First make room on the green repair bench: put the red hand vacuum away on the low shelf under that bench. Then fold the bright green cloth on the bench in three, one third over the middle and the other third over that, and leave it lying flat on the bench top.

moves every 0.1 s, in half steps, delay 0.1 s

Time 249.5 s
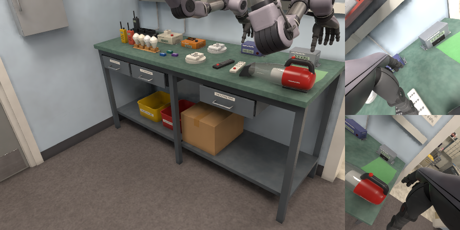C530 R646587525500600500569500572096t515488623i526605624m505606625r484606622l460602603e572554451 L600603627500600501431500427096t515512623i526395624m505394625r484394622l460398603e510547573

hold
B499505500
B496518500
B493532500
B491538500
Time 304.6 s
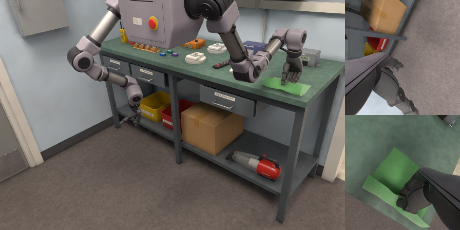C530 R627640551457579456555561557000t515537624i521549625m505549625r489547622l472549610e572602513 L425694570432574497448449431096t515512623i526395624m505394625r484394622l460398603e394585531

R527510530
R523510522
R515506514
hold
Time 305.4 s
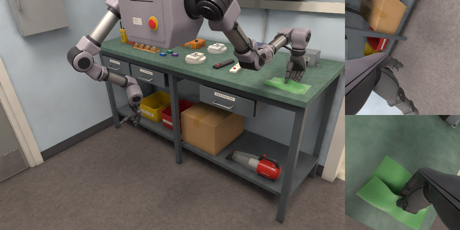C530 R634642558455577454553564555000t515537624i521549625m505549625r489547622l472549610e578595521 L425694570432574496448449431096t515512623i526395624m505394625r484394622l460398603e394585531

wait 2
Rt501509497i500495498m500500499r500503500l500502500
Rt501502499i500504500m500506500r499508500l498507500
Rt500497500i501506499m500510500r499509500l498510500
Rt501496500i501512501m500510500r499512501
Ri501514500r499508500l499505500
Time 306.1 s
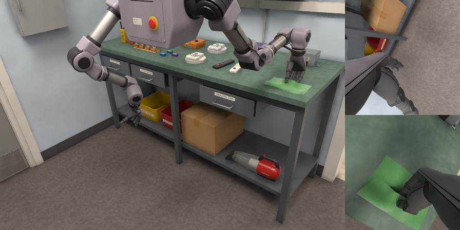C530 R634642558455577454553564555003t515536624i521552625m505556625r489554622l470556609e578595521 L425694570432574496448449431096t515512623i526395624m505394625r484394622l460398603e394585531

Ri501508500l499504500
Ri500501499
Ri500498500m500501501
hold
hold
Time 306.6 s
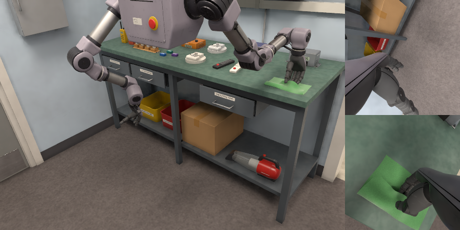C530 R634642558455577454553564555013t515533624i522561625m505560625r488561622l469561609e578595521 L425694570432574496448449431096t515512623i526395624m505394625r484394622l460398603e394585531

hold
R513492515
R528484528
R538468539500504497500
R534462534500508494500t500498500i500502500m500502500r500502500l500502500
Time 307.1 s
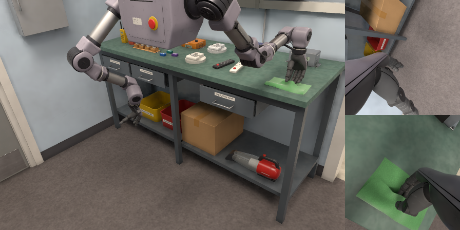C530 R636641561455577454553564555013t515533624i522561626m505561625r488561622l469561609e580591524 L424694569432574496448449431096t515512623i526395624m505394625r484394622l460398603e394585531

R520472520499518490500t500495500i501505500m500505500r500505500l499506500
R507490505499528484500t500492500i501508500m500509500r499508500l498508500
R499498496500534482500t500490500i501510500m500510500r499510500l498509500
R497500494501534483500t500489500i501511500m500511500r499511500l498510500
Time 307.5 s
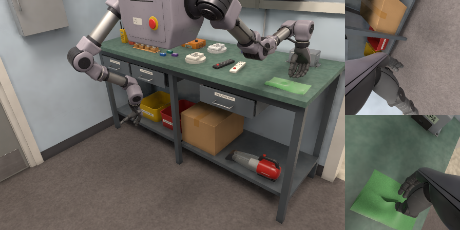C530 R641635566455579459564561548022t515528624i522565626m505565625r488566622l468567610e582587527 L425694570432574497448449431096t515512623i526395624m505394625r484394622l460398603e394585531

R499500496501532483500t500488500i501511500m500511500r499511500l498511500
R499500496500532482500t500488500i501511500m500511500r499511500l498511500
R496500496498534483500t500488500i501511500m500511500r499511500l498511500
R496500496499534484500t500489500i501511500m500511500r499511500l498510499
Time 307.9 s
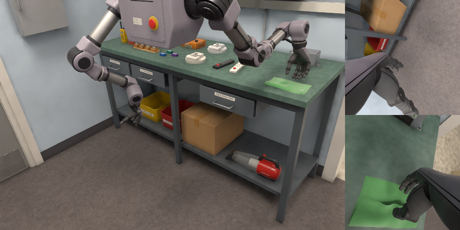C530 R641635565457585470580551531050t515515624i523579626m505579626r486579622l465580610e577593525 L425694570432574496448449431096t515512623i526395624m505394625r484394622l460398603e394585531

R497500497499532484500t500489500i501511500m500511500r499511500l498509498
R499500496500532482500t500489500i501511500m500511500r499511500l498508497
R497502494500532482500t500488500i501510500m500511500r499511500l498508497
R496502496499532484500t500489499i501511499m500511499r499509500l498508496
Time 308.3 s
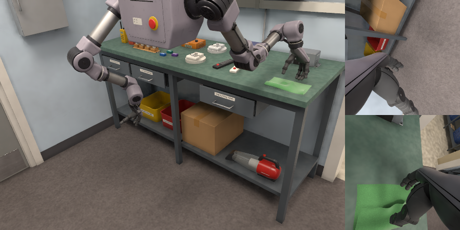C530 R640635564462590480591540509078t515501624i525593626m505593626r485594622l462593608e572597524 L425694570432574496448449431096t515512623i526395624m505394625r484394622l460398603e394585531

R496502496499532484500t500491499i501508499m500509500r499508500l498507496
R496500496498532483500m500506500r499506500
R496502496500534482500
R495502497501532483500
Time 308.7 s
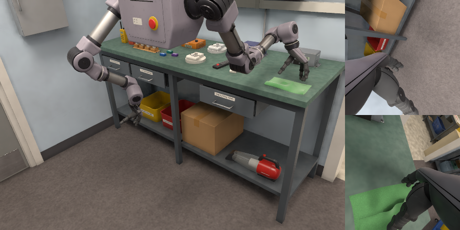C530 R640636564470595488595529487096t515488623i526605625m505606626r484605622l461598605e568599524 L425694570432574496448449431096t515512623i526395624m505394625r484394622l460398603e394585531

R496502496501532483500
R496502496498532483500
R495504497498534483500
R496502498499534484500
